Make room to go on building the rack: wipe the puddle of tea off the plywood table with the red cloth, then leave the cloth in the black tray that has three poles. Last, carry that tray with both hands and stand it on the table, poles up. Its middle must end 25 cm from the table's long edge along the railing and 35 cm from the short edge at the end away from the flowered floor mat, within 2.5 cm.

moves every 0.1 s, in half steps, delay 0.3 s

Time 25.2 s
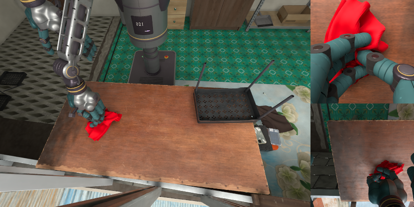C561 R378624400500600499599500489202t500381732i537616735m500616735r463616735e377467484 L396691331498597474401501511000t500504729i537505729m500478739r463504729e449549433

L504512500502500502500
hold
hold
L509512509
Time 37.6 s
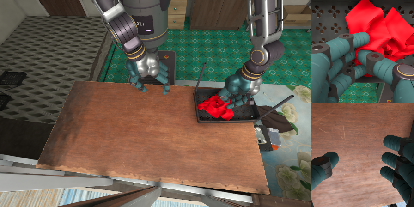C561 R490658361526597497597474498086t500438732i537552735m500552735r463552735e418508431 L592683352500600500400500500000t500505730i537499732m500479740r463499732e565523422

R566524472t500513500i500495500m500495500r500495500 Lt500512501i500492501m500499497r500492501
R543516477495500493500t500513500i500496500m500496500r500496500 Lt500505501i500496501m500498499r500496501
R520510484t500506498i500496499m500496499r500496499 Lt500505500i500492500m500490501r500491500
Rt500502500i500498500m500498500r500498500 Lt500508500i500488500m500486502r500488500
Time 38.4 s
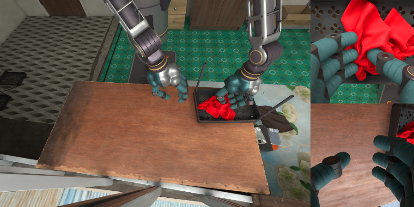C561 R513666353532594495595467500045t500461732i537534735m500534735r463534735e431523424 L592683352500600500400500500028t500530732i537473735m500473734r463473734e565523422

Rt500496501
R502504496
hold
hold
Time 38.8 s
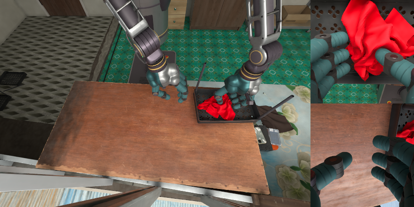C561 R513666353533594495594467500042t500464731i537533734m500533734r463533734e431523424 L592683352500600500400500500054t500542732i537460735m500460734r463460735e565524422

hold
hold
L503506494
hold
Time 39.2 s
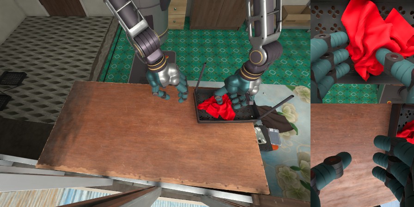C561 R513666353533594495594467500044t500463732i537535734m500535734r463535734e431523424 L592683352500600500400500500055t500543732i537459735m500459734r463459735e565524422

hold
hold
hold
L503510494t500496500i500505500m500504500r500505500
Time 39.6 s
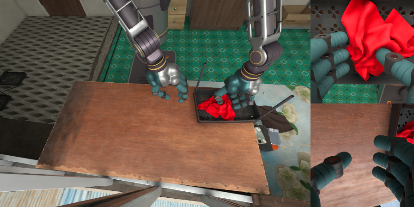C561 R513666353533594495594467500044t500463732i537535734m500535734r463535734e431523424 L592683352500600500400500500055t500543732i537459735m500459734r463459735e565524422

L503516494t500495499i500503500m500502500r500503500
L502524496t500499500
L502526496t500495500i500505500m500505500r500505500
L502520496t500490500i500511500m500511500r500511500
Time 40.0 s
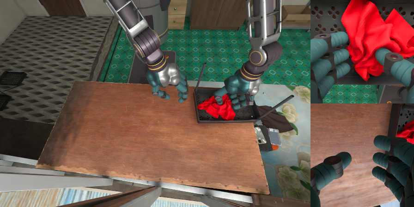C561 R513666353533594495594467500044t500463732i537535734m500535734r463535734e431523424 L592684352500600500400500500052t500541732i537461735m500461734r463461735e565524422

Lt500489500i500512500m500511500r500512500
L503504494t500489500i500512500m500511500r500512500
Lt500496500i500505500m500504500r500505500
Lt500496500i500505500m500505500r500505500
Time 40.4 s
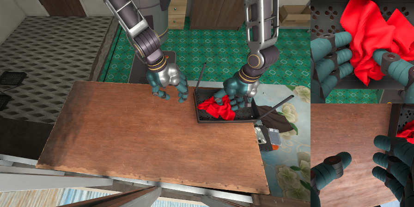C561 R513666353533594495594467500044t500463732i537535734m500535734r463535734e431523424 L593687352500600500400500500037t500534731i537469735m500469734r463469735e565527421

Lt500496500i500505500m500505500r500505500
Li500505500r500505500
L507504495t500496500i500506500m500505500r500505500
L525502495t500496500i500506500m500505500r500505500
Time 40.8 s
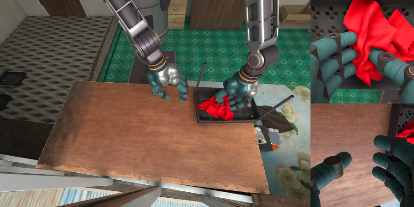C561 R513666353533594495594467500044t500463732i537535734m500535734r463535734e431523424 L593687352500600500400500500020t500526732i537479735m500478734r463479735e565527421

L545498495t500496500i500506500m500505500r500505500
L561496497t500496500i500506500m500505500r500506500
L567496498t500496500i500506500m500505500r500506500
L559498495t500495500i500506500m500505500r500506500
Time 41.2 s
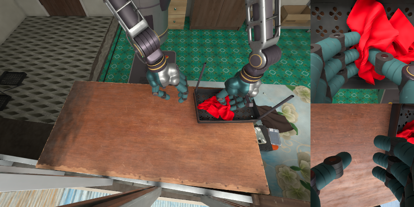C561 R513666353533594495594467500044t500463732i537535734m500535734r463535734e431523424 L597686352500600500400500500011t500522732i537486735m500483735r463485735e567528422

L545500495t500495500i500506500m500505500r500506500
L525502493t500495500m500506500
Lt500494499m500507499
Lt500495498i500503499m500505498r500503499
